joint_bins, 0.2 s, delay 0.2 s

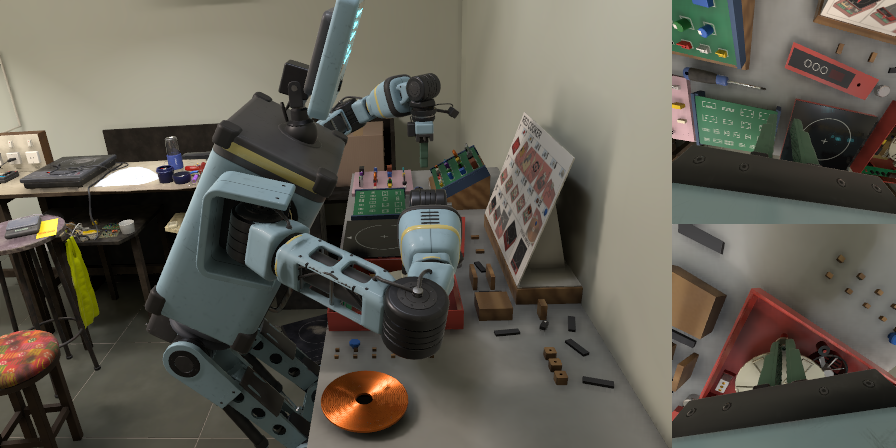R joints 105 37 -75 127 83 -101 132, 387 -128 54, 0 1 -100, -69 -72 0, 8. L joints 127 75 -74 117 103 -110 44, 408 384 195, 0 0 -100, -1 -100 0, 21. Torso joints 361. Base. Camera 323 -1150 673, -11 91 -39, 99 9 -7

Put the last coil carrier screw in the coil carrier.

129 128 128 128 128 129 154 0 128 128 128 128 128 128 128 48 128 128 128 128
